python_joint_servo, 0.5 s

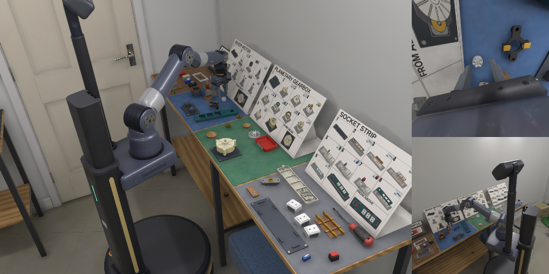R joints -15 68 39 1 73 103, 678 164 42, 0 1 -100, -100 -3 0, 43. Torso joints 524. Base. Camera -615 -1371 1088, 50 67 -55, 76 -64 -8
arm.servo_j([-0.255, 1.184, 0.683, 0.012, 1.274, 1.791])
arm.gripper.move(0.043)
torso.move(0.524)
base.move(0.000, 0.000, 0.000)

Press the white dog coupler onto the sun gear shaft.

arm.servo_j([-0.246, 1.239, 0.652, 0.012, 1.250, 1.782])
